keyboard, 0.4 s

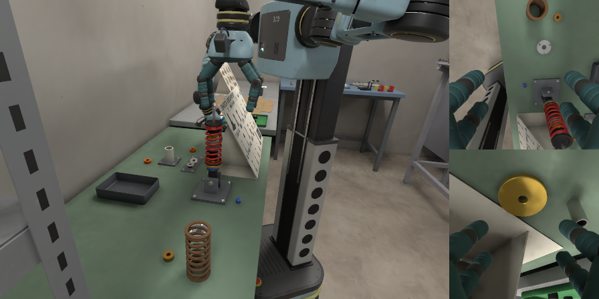R -16 449 1231, 37 90 25, -57 0 82, 68, tips 19 -43 131, 19 42 131, -19 42 131, -19 -43 131. L 14 118 517, 0 100 0, -96 0 26, 77, tips 19 47 131, 19 -47 131, -19 -47 131, -19 47 131. Base. Camera 511, 1 40 92, 100 -3 0

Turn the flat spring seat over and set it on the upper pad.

R> f24 s2 L> x1
